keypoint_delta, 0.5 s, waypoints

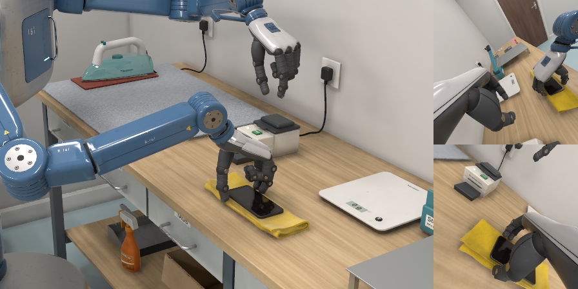R 83 831 1662, 1 100 0, 84 -1 54, 87, tips 21 12 176, 34 121 178, 10 121 178, -14 57 94, -30 55 85. L 166 619 1855, 8 99 -11, -62 14 77, 22, tips 21 -36 176, 22 -96 178, 9 -62 105, -14 -57 94, -30 -56 84. Camera 861, 1 39 92, 100 -2 0

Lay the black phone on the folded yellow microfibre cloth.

R502454493491500496506501505t500496500i500504500m499504500r500500500l500500500 L500500500503499497497500504t500500500i500500500m500500500r500500499l500500500
